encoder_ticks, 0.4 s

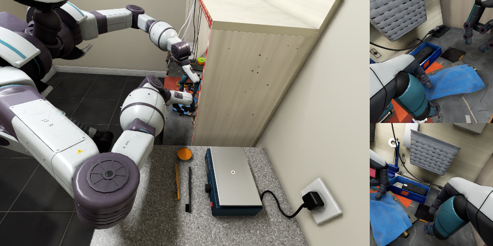R joints 115 42 -97 131 23 -76 104, 660 10 78, 24 25 -94, 97 -2 24, 11, tips 21 36 153, 23 80 155, 9 54 93. L joints 117 65 -95 116 79 -49 32, 674 204 46, -20 -16 -97, -89 44 11, 23, tips 21 -28 153, 22 -88 155, 9 -54 93. Torso joints 322. Camera 590 -657 647, 7 71 -70, 100 -3 8
3351,2524,949,3542,2312,1180,3234,11,21,36,153,23,80,155,9,54,93,3385,2787,970,3366,2947,1496,2411,23,21,-28,153,22,-88,155,9,-54,93,322

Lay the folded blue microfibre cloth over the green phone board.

3352,2431,997,3483,2450,1021,3319,11,21,36,153,23,80,155,9,54,93,3385,2787,971,3366,2948,1495,2411,24,22,-28,153,21,-90,155,9,-54,93,321
